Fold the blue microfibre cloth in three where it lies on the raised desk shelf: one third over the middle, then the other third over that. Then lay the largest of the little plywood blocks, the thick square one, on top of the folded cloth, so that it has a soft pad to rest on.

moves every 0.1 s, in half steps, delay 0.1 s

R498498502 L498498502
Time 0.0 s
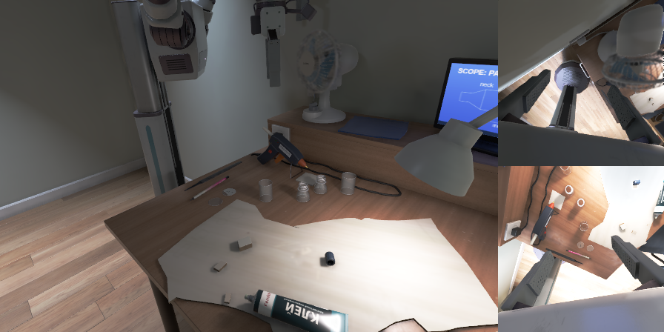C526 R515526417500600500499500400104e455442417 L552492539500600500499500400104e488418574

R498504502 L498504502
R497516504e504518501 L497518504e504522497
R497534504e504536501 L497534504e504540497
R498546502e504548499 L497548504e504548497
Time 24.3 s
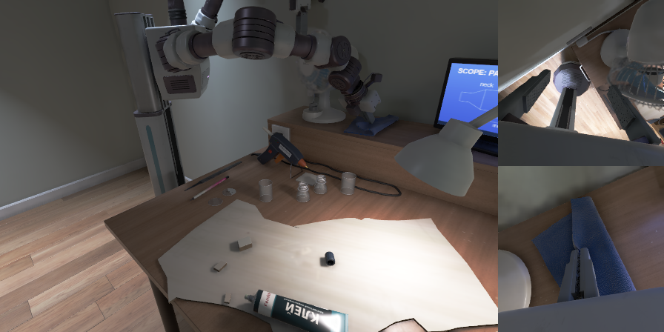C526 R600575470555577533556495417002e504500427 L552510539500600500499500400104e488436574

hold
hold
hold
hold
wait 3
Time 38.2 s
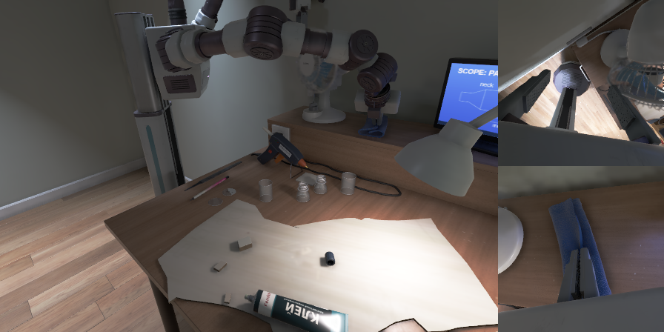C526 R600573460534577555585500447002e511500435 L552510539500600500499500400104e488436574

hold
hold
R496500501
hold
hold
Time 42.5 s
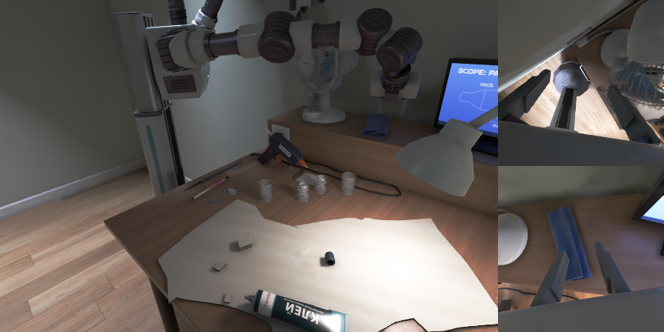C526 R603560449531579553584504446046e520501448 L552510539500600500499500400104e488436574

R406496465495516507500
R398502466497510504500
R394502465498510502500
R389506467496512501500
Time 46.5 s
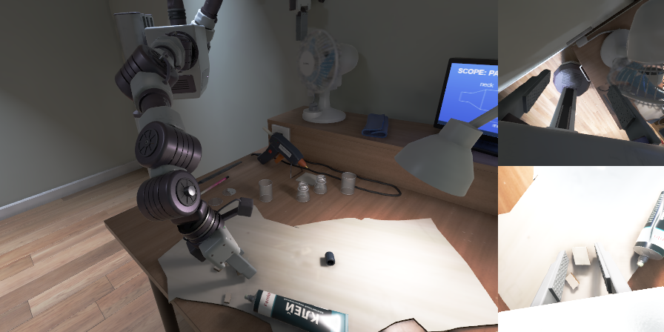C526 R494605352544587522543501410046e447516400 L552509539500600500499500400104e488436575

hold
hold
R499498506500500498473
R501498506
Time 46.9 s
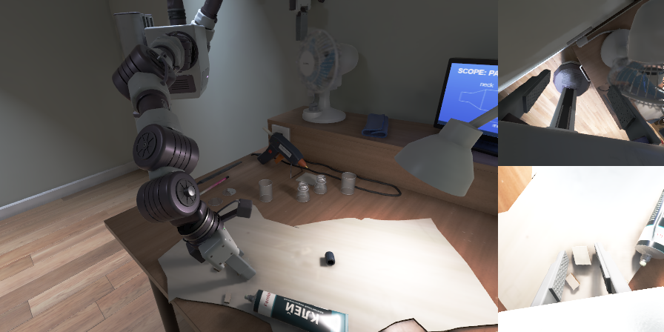C526 R494606352545587521542500409046e446516400 L552510539500600500499500400104e488436575

R501500506
R501500506
hold
hold
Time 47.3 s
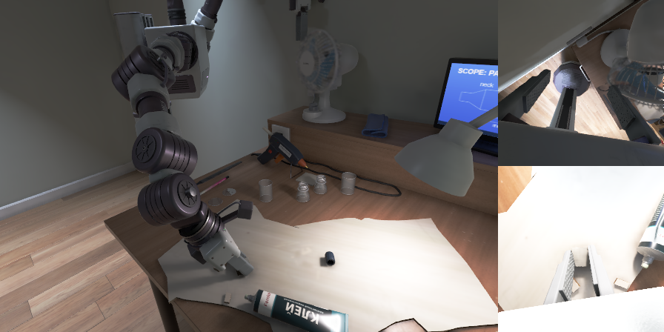C526 R495607352546586521543500409023e445516400 L552510539500600500499500400104e488436574

hold
hold
R498476502500500500495
R500454502
R508438515
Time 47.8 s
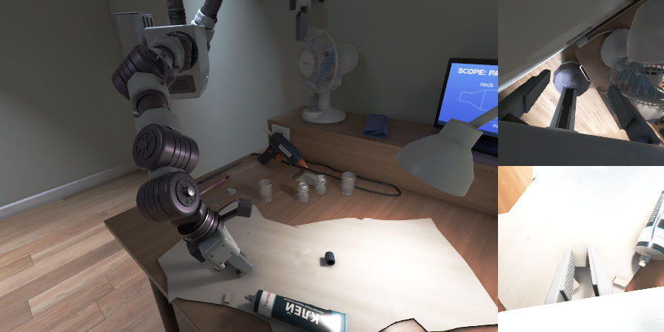C526 R495604352546586521542500409023e446516400 L552510539500600500499500400104e488436575

R518434531
R533438557502496500500
R546446579502492500500
R554450590502488500500
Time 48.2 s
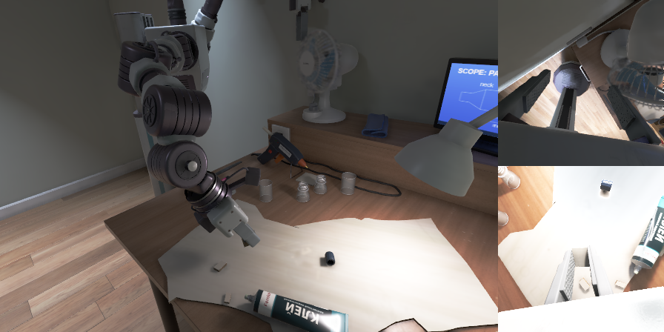C526 R501592359546586522543500410023e446512400 L552510539500600500499500400104e488436575

R556452590502488500500
R560452591500490500500
R561452589500490500500
R559454587502490500500
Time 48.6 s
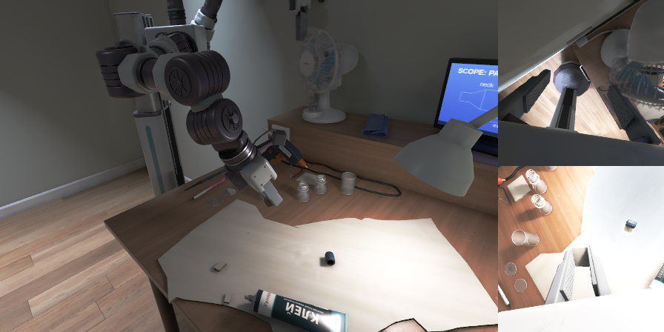C526 R513582377543587525550500414023e437512400 L552510539500600500499500400104e488436574

R561454589502490500500
R559454587500490498500
R559452587500490498500
R559454587502492500500
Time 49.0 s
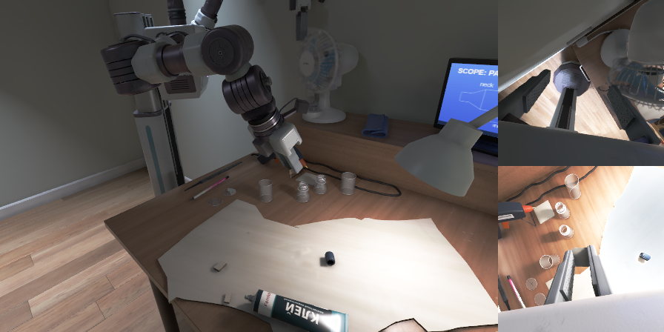C526 R526573395542587528556500417023e441511400 L552510539500600500499500400104e488436574

R559454587500492500500
R561458585500490500500
R565462583500490498500
R574476577502490500500e578468517
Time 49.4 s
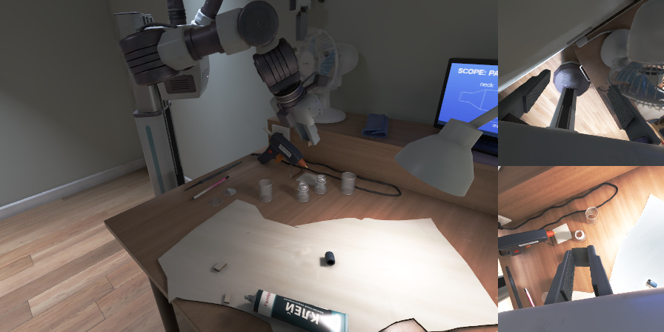C526 R540564413539587531562500421023e451507400 L552510539500600500499500400104e488436574

R583488570500488500500
R588492564500488498500
R590498567500490498500
R588498562500490498500
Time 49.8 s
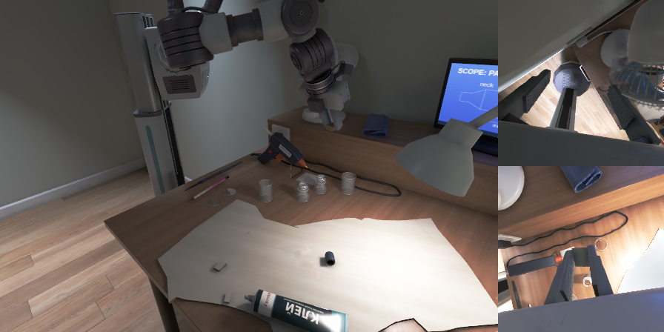C526 R558562428536587534568501427023e469500405 L552510539500600500499500400104e488436574

R590498565498490500500
R590496567498490500500
R588496564500490498500
R586498562500490498500
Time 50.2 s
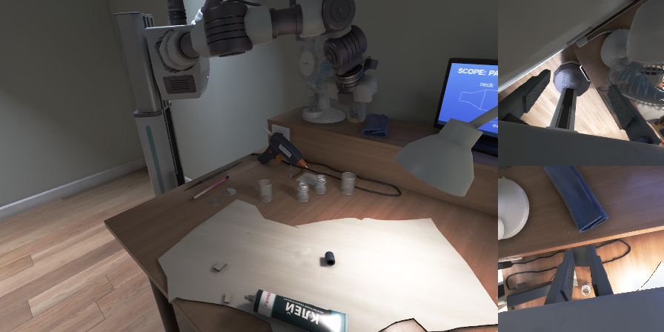C526 R578562441533587537574501432023e490497416 L552510539500600500499500400104e488436574

R588498564498490498500
R584502566498492500500e598490614
R578508567500492500500e595502632
R553520558498494498500e564520595
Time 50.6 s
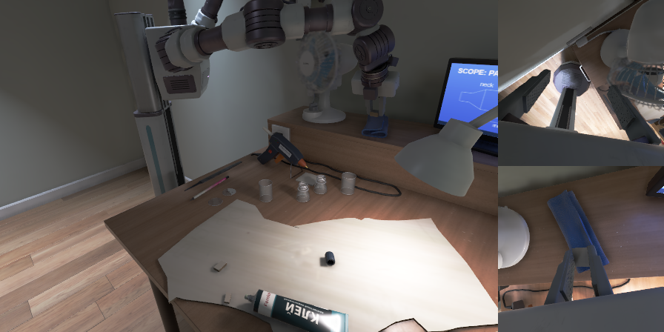C526 R597563455530587540578501438023e511495436 L552510539500600500499500400104e488436574

R524538548
R502542527
R496534512
R495518505
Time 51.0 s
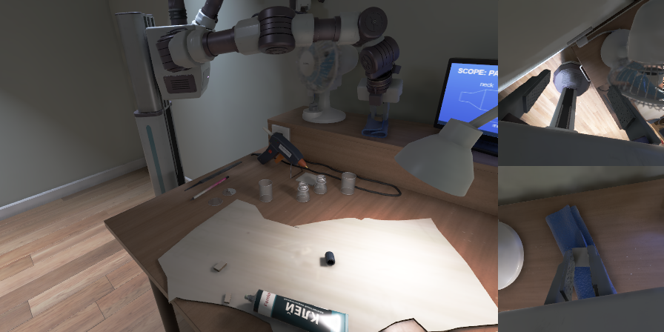C526 R603570463530587540580500439023e519499447 L552510539500600500499500400104e487436574

R495506505
hold
hold
hold
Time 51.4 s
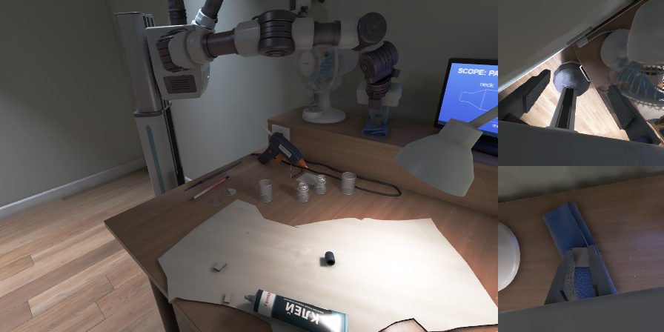C526 R603572463530587540580500439023e519501447 L552510539500600500499500400104e488436574

hold
hold
R494498501
hold
hold
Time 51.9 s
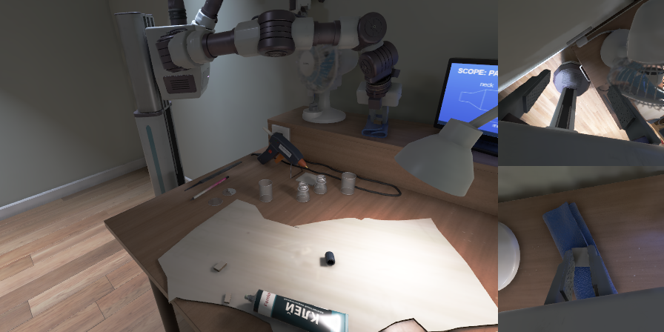C526 R603572463530587540579500439023e519501447 L552510539500600500499500400104e488436574

hold
R498496500500500500523
R499494496500502500500
R498492498
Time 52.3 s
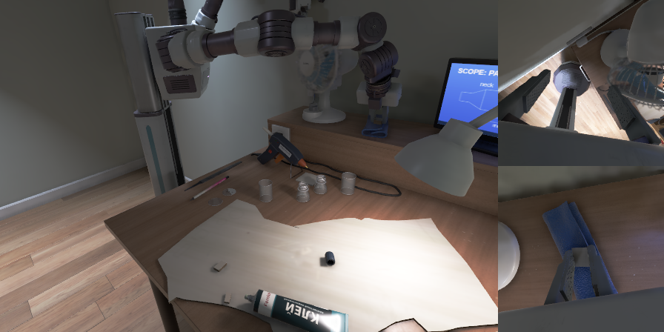C526 R603572463530587540579500439024e519501447 L552510539500600500499500400104e488436574

R494490497
R491478495
R485466488
R481454479
